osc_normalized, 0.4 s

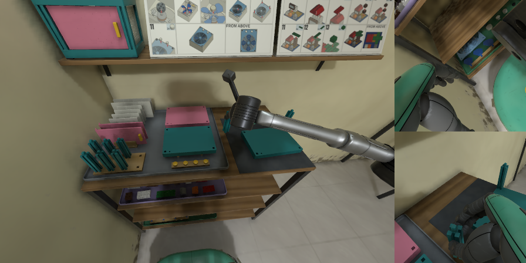R 549 -186 963, 60 25 -76, 39 -92 0, 15, tips 15 30 124, 23 59 125, 6 59 125, -10 43 56, -22 42 51. L 68 249 468, 4 6 -100, -99 10 -3, 96, tips 15 12 123, 21 -106 124, 4 -106 125, -13 -107 122, -28 -104 102. Base. Head -6 36. Camera 149 -9 1282, 71 -9 -70, -11 -99 2

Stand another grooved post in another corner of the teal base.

[0.137, -0.411, -0.069, -0.003, 0.006, -0.388, 0.99, -0.006, -0.003, 0.000, 0.000, 0.000, 0.000, 0.000, 0.000, 0.000, 0.000, 0.000, 0.000, 0.000, 0.000, 0.000, 0.000, 0.000, 0.000, 0.000, 0.000, 0.000, -1.00, 0.000, 0.000, 0.000, 0.000, 0.000, 0.000, 0.000, 0.000, 0.000, 0.000, 0.000, 0.000, 0.000, 0.000, 0.000, 0.000, 0.000, 0.000, 0.000, 0.000]
